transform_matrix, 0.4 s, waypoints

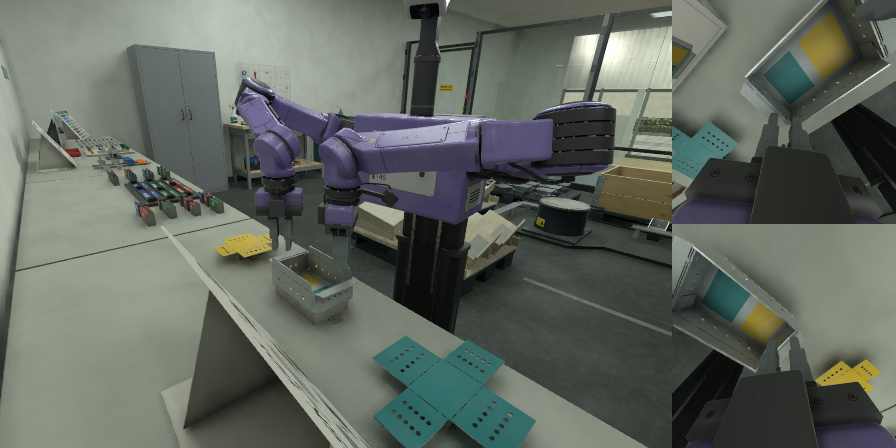R 459 -90 122, 0 0 -100, 68 -73 0, 18. L 429 60 123, 0 0 -100, -85 -52 0, 18. Base. Camera 883 449 426, -70 -62 -35, -67 74 2
right matrix: 0.729 0.684 -0.003 0.459 0.684 -0.729 -0.001 -0.090 -0.003 -0.001 -1.000 0.122; gripper: 0.018
left matrix: 0.519 -0.855 0.001 0.429 -0.855 -0.519 0.000 0.060 0.001 -0.001 -1.000 0.123; gripper: 0.018
base: 0.000 0.000 0.000

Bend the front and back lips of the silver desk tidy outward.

right matrix: 0.246 0.969 0.000 0.481 0.969 -0.246 0.004 -0.077 0.004 -0.001 -1.000 0.119
left matrix: -0.024 -1.000 0.000 0.406 -1.000 0.024 -0.001 0.047 0.001 -0.001 -1.000 0.119
base: 0.000 0.000 -0.001
